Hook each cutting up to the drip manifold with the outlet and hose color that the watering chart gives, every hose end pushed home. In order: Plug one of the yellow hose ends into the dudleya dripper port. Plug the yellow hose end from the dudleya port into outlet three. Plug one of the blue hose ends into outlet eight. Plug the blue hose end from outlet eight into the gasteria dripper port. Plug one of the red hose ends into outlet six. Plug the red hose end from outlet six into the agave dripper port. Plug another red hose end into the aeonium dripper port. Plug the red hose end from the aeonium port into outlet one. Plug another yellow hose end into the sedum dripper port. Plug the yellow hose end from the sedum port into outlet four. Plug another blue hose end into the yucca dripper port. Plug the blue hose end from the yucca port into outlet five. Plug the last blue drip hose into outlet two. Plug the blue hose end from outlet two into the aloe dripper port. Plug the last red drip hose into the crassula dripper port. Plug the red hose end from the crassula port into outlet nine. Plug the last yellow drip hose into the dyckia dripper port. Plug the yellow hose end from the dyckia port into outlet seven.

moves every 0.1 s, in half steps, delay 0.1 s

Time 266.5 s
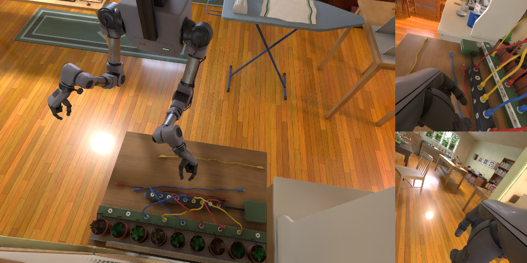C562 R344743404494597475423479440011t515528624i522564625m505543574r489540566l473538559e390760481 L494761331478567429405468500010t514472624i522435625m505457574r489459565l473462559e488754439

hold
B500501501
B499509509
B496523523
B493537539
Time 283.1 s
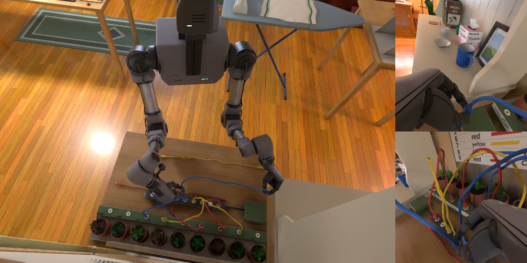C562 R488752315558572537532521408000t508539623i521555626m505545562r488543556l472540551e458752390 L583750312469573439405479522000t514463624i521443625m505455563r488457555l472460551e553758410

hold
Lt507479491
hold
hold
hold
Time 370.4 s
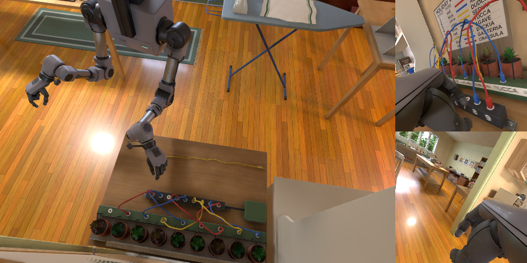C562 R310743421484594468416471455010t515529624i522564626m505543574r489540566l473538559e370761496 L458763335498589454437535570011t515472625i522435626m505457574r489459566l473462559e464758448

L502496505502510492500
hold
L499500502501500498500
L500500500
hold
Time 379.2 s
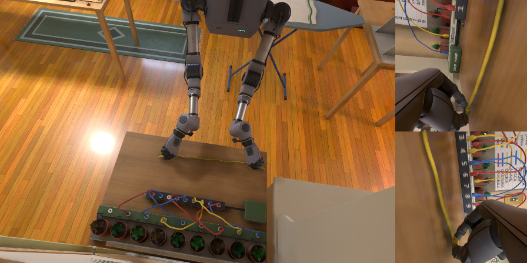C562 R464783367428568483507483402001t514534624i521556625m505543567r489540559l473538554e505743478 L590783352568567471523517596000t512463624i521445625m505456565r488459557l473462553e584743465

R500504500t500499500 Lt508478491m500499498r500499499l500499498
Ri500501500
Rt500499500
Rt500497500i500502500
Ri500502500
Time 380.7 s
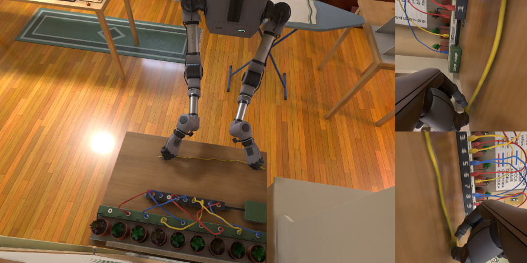C562 R464784367428568483507483402001t515533624i521556625m505543574r489540565l473538559e505743478 L590783352568567471523517596000t513464624i521444625m505456563r488457555l472460551e584743465

R500494500m500500497r500500497l500500498
Rt505521492i499480491m500500497r500500497l500500498
R500498500m500500497l500500498
Rm500500497r500500497l500500498 Lt508478491
Rt507520492m500500497l500501498
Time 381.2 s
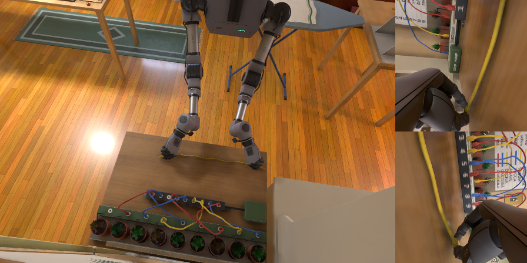C562 R464783367428568483507483402000t512536623i521555625m505543569r489540561l473538555e505743478 L590783352568567471523517596000t514464624i521444625m505456563r488457555l472460551e584743465

Rm500500497r500501497l500501498
hold
Rt508520493m500500497r500501498l500501498
hold
hold
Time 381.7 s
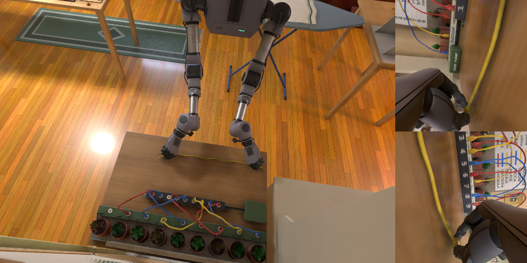C562 R464783367428568483507483402000t512536623i521555625m505543565r488541557l472539552e505743478 L590783352568567471523517596000t514464624i521444625m505456563r488457555l472460551e584743465

Rt507520492i498480490m500501499r500502499l500501499
hold
hold
hold
R499476502499504497500 L507482499502500501500
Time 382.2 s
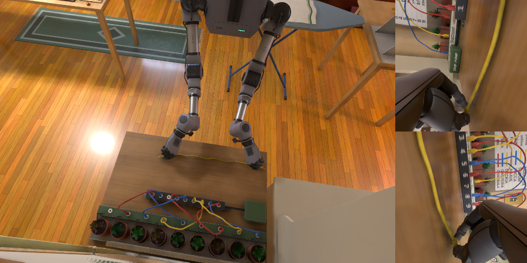C562 R464783367428568483507483402000t513536623i521555625m505544563r488543556l472541551e505743478 L590783352568567471523517596000t514464624i521444625m505456563r488457555l472460551e584743465

R499456506497506494500 L513464500503500504500
R498454512490512484500 L511456506505500512500
R495464522488518476500 L505460516510498521500
R494472524485522472500 L497468523513500527500
R494474524484524469500 L492472528516500531500
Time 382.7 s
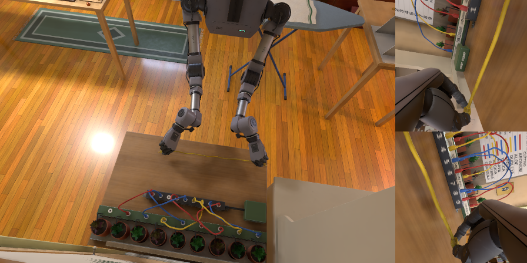C562 R463773371438577485491474404000t514535623i521555625m505544563r488543556l472541551e508745481 L591774355558578476521514597000t515464624i521444625m505455563r488457555l472460551e583745468

R494476529482526466500 L487472534520500535500
R493472535480530460500 L478468538523500543500
R493470544476538451500t507520492m500501500 L468464544526500550500
R493466548474542446500 L462464548529502553500
R491464552471546442500 L453462552530502559500
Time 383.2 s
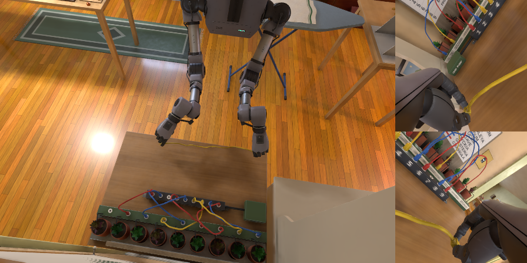C562 R463766381469593481451468419000t514535623i521555625m505545563r488543556l472541551e508749486 L583767366521597494519502598000t515464624i521444625m505455563r488457555l472460551e583745468

R488464553470546441500 L449462555530500559500
R488466554470546440500 L444462556531500557500
R489466555472546441500 L439466556531500557500
R491466556471544442500 L438470554531500557500
R491468556471544442500 L438472554531500557500
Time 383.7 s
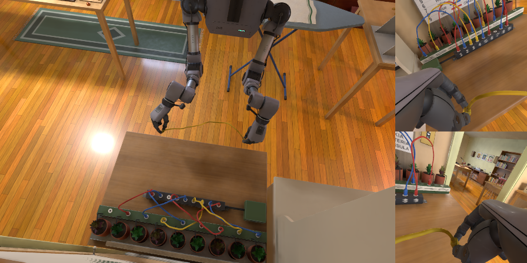C562 R462757395509591459411489455000t514535623i521555625m505545563r488543556l472541551e505754494 L565757382470594519523487596000t515464624i521444625m505455563r488457555l472460551e586746468

R491472552474542446500 L441476548528500551500
R493476544477536452500t508521492 L445480541522500541500
R495482531483528464500 L453486530517500529500
R495486522486520475500 L464490522513498523500
R496494512494510486500 L481496510509498514500
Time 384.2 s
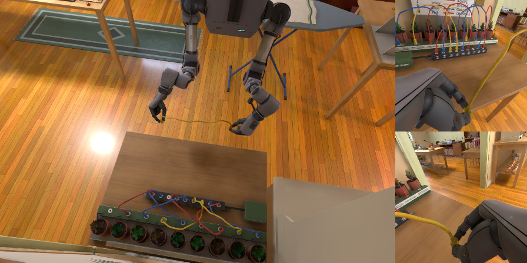C562 R461751404525575438403518481000t515535624i521555625m505545563r488543556l472541551e501757500 L552751392444575534529480593000t515464624i521444625m505455563r488457555l472460551e588748470

R500498504 L494498503
hold
hold
hold
hold
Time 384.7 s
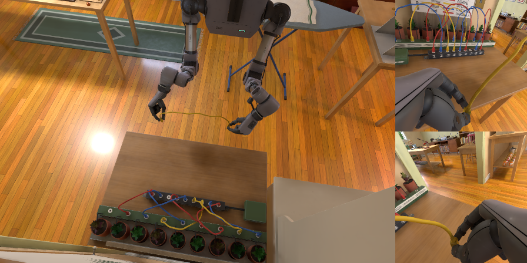C562 R461750405527573437404521484000t516535624i521555625m505545563r488543556l472541551e499758501 L550751393440572535529479593000t515464624i521444625m505455563r488457555l472460551e588748471

hold
hold
hold
hold
B501499500
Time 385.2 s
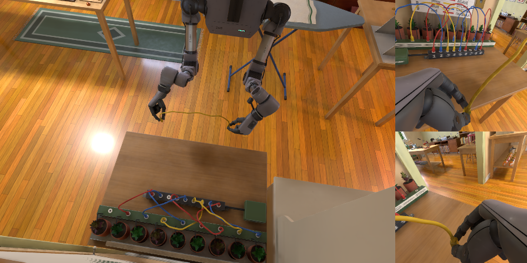C562 R461750405527573437404521484000t516535624i521555625m505545563r488543556l472541551e499758501 L550751393440572535529479593000t515464624i521444625m505455563r488457555l472460551e588748471

B506498499
B516496497
B527493494
B538490492
B546488491
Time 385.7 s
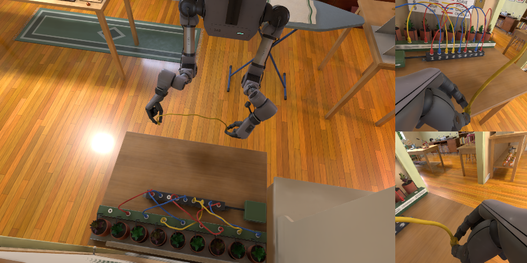C562 R455750397526573436403521485000t516535624i521555625m505545563r488543556l472541551e494758492 L543751384441572536531479593000t515464624i521444625m505455563r488457555l472460551e582749461

L498500499 B554487489
B560485488
B565483487
B566483487
Lt505478491 B566483487
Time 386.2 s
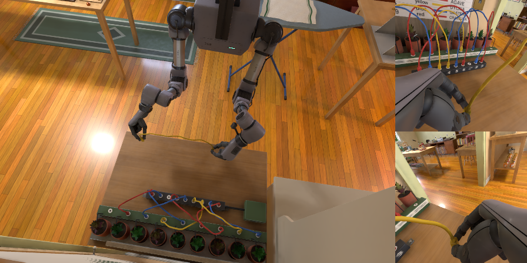C562 R435750371523573435403521489000t516535624i521555625m505545563r488543556l472541551e479758465 L523751354442572539535479591000t515464624i521444625m505455563r488457555l472460551e565749430

Rt505521492 B564483487
B560484488
B556486489
B548488490
B539490492
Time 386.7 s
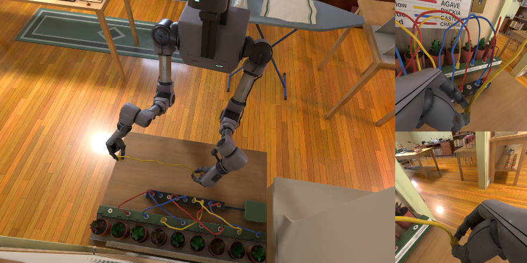C562 R414750347520572434403521493000t515535624i521555625m505545563r488543556l472541551e463758439 L501751326444572541539479590000t514464624i521444625m505455563r488457555l472460551e547748401

B531492494
B521495496
B509498498
hold
hold
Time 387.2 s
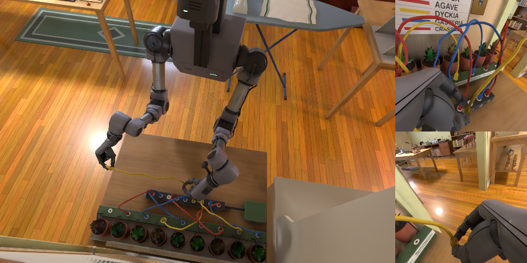C562 R408750341520573434402521495000t515535624i521555625m505545563r488543556l472541551e457758432 L495751319445572542540479589000t514464624i521444625m505455563r488457555l472460551e541748392

hold
hold
hold
hold
hold
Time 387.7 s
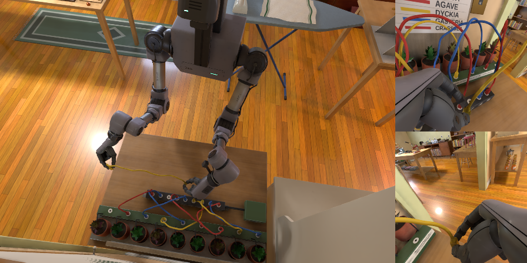C562 R408750341519573434402521495000t515535624i521555625m505545563r488543556l472541551e458758432 L495751319445572542540479589000t514464624i521444625m505455563r488457555l472460551e542749392

hold
hold
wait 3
R499506477
R497512449
R497518419
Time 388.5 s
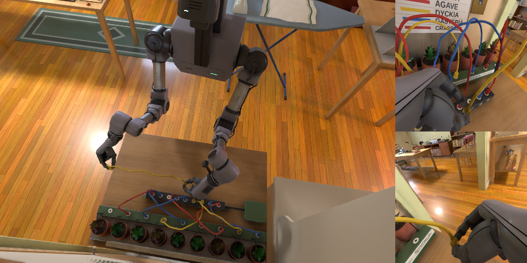C562 R408751338520573434402521495000t515535624i521555625m505545563r488543556l472541551e457756429 L495751319445572542540479589000t514464624i521444625m505455563r488457555l472460551e542749392

R495522401
R494528393
R496532399499502502500
R498534413
R499532432
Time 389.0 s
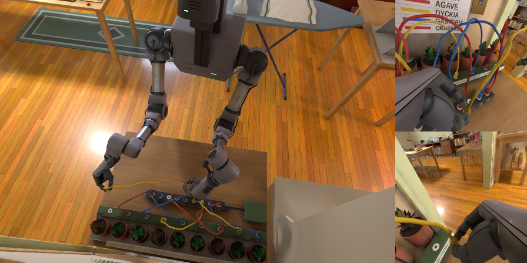C562 R407758312519573434402521495000t515535624i521555625m505545563r488543556l472541551e456747413 L495751319445572542540479589000t514464624i521444625m505455563r488457555l472460551e541749392

R498524461
R499516479
R499508493
hold
R500500500
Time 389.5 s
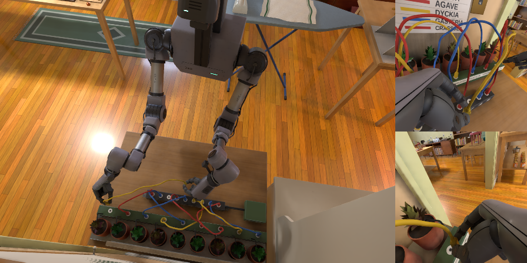C562 R407763304519573434402521495000t515535624i521555625m505545563r488543556l472541551e456744409 L495751319445572542540479589000t514464624i521444625m505455563r488457555l472460551e542749392

R500500500
hold
R499502497
R500506487499500506500
R501510476496500512500
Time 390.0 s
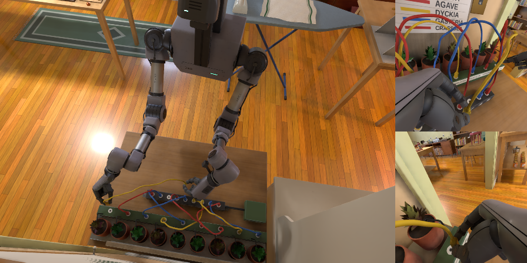C562 R407763303517573434402519495000t515535624i521555625m505545563r488543556l472541551e456743409 L495751319445572542540479589000t514464624i521444625m505455563r488457555l472460551e542749392

R504512475496500512500
R504514479497500510500
R502516488
R502516496
R500512500 Lt507478492i498523489
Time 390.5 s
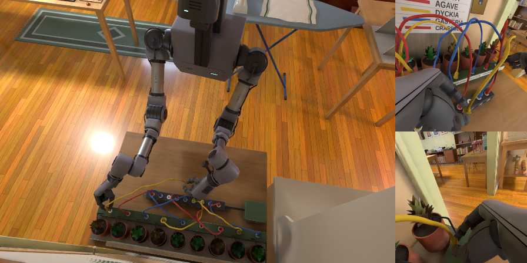C562 R407767298513573432401512495000t515535624i521555625m505545563r488543556l472541551e457742407 L495751319445572542540479589000t514464624i521444625m505455563r488457555l472460551e542749392

R499512502
R499512502
R500512500
R500510500
hold
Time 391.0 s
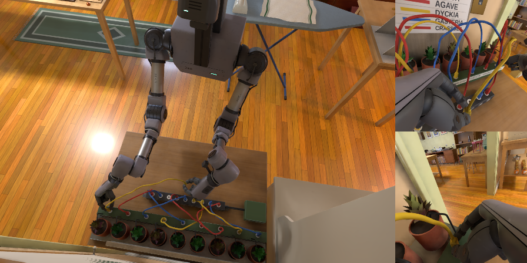C562 R407769298512572432401512495000t516535624i521555625m505545563r488543556l472541551e457743408 L495751319445572542540479589000t515464624i521444625m505455563r488457555l472460551e542749392

hold
hold
hold
R502508501t504521492
R504514502
R504516502
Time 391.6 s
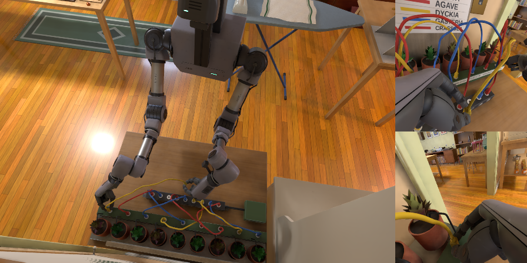C562 R407770299512572432401512495000t515535624i521555625m505545563r488543556l472541551e457743408 L495751319445572542540479589000t515464624i521444625m505455563r488457555l472460551e542749392

R504518502
R504518502
R505518503
R505518503
R505518503
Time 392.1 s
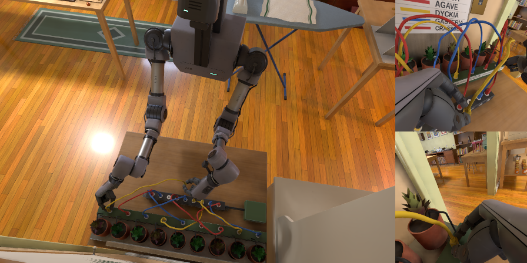C562 R407771298512572432401512495000t516535624i521555625m505545563r488543556l472541551e457743408 L495751319445572542540479589000t515464624i521444625m505455563r488457555l472460551e542749392

R504516502
R504516502
R504518502
hold
R505518503
